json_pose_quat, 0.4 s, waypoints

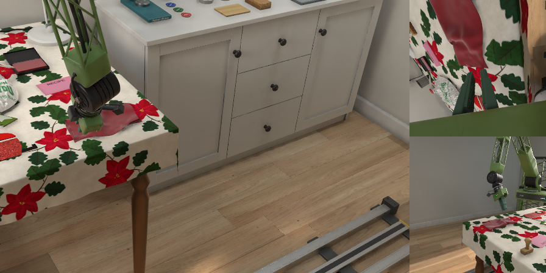R 763 -19 815, 30 50 -81, -42 -70 -58, 14. Camera -146 -850 1645, 74 36 -57, 49 -87 8
{"arm": {"position": [0.763, -0.019, 0.815], "rotation": [0.293, -0.918, 0.255, -0.082], "gripper": 0.014}}

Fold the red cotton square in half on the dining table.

{"arm": {"position": [0.760, -0.025, 0.822], "rotation": [0.293, -0.918, 0.255, -0.081]}}
